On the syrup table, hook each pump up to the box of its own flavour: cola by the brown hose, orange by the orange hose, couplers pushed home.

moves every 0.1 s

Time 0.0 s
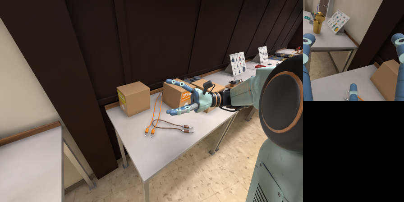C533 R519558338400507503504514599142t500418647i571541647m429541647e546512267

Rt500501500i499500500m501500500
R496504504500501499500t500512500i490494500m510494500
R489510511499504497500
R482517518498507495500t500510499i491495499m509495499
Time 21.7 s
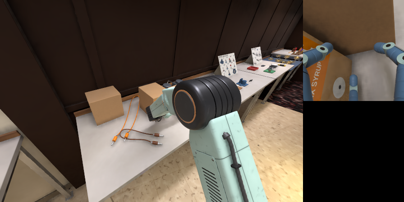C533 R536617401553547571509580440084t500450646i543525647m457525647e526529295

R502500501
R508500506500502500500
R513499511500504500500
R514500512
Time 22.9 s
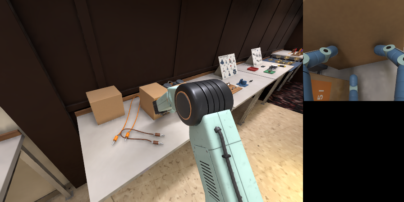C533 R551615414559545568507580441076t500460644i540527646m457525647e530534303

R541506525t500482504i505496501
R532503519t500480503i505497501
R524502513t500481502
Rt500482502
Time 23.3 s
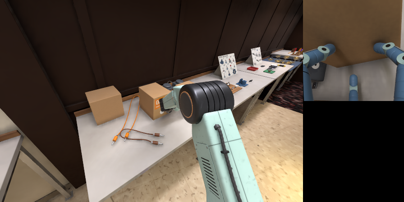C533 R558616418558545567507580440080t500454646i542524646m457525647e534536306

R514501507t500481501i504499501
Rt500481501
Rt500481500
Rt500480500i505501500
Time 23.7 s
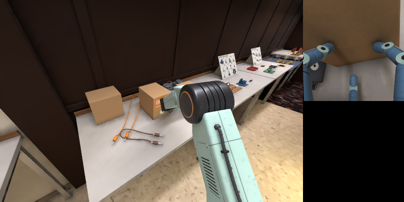C533 R559616419558546567507580440081t500452647i543523647m457525647e534537307

R511500506t500487500i497499500m505497500
R517500511499504502500t500501500i486493498m516491498
R524500517499505502500t500511498i475487494m525486494
R533502520t500514498i481489495m518489495
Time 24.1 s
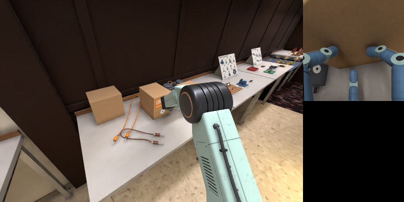C533 R561615422559545567506580441055t500461644i530517645m471517645e535538308

R540507521t500490503i511507502m488507502
R546509521498504503500t500478506i521512504m479512504
R548508523498502503500t500464510i530514506m481511503
R548508524t500460509i531513504
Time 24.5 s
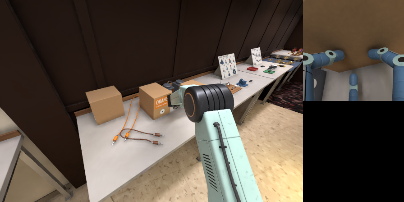C533 R572615428559545567506580441061t500471640i532524645m458524647e538541312

R542505522498501502500t500458507i528511502
R535504519t500458504i522507500
R524503513499501502500t500462500i508500500
R511503504t500472498i494495501
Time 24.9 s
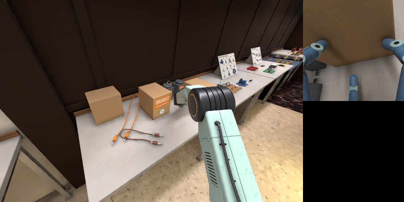C533 R580616432558545567506580440099t500441647i556532646m457525647e542544314

R499500496t500482498i489494501
R490495491t500489498i490495500
R484494489t500503500
R488495492t500519502
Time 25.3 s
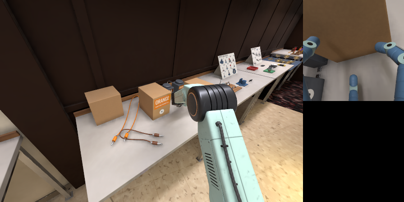C533 R575614428559547566505580440099t500429646i545525646m457525647e540541312

R496499497t500521502
Rt500516500
hold
Rt500503500
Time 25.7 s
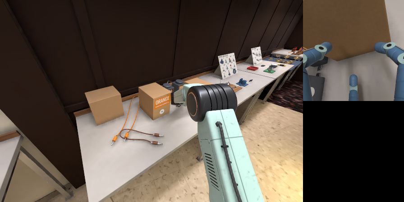C533 R575614428559547566504580440085t500449646i544525646m457525647e540541311

Ri499500500m501499500
R496495497t500512500i489494500m510494500
R490488493498500499500
R482485485495500499500t500512500i490494500m510494500
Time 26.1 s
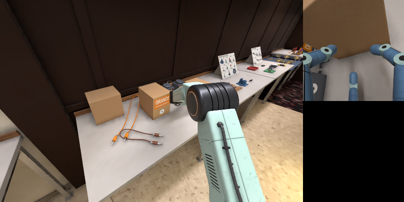C533 R572611426559548565505578438065t500459647i535520647m465520647e539539310

R475488477492499499500t500512500i490494500m511494500
R469494470488499498500t500512500i490494500m511494500
R467501465485499498500t500512500i490494500m511494500
R467506462484498498500t500511500i490494500m510494500
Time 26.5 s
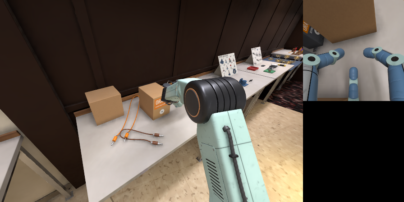C533 R559610412559558557508566425037t500474647i524514647m477513647e534532302

R468510460483497499500t500504498i495497498m505497498
R468512460482497499500t500512495i485491493m515491493
R468512461481497499500t500503499i496498498m504497498
R467512463481497498500t500510497i489494495m512493495
